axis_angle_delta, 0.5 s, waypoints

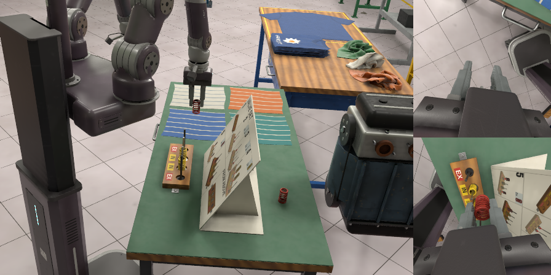R 359 -122 1053, 0 -1 -100, 70 -71 1, 26. L 446 385 998, 7 -6 -100, -58 -82 0, 36. Base. Camera -600 -1136 1732, 61 61 -51, 73 -68 6

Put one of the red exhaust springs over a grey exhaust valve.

right position: -1.3 4.3 -6.5; rotation: 0.99 -0.12 0.11 0.6; gripper: 2.2
left position: 0.0 0.1 0.0
base: 0.0 0.0 0.0
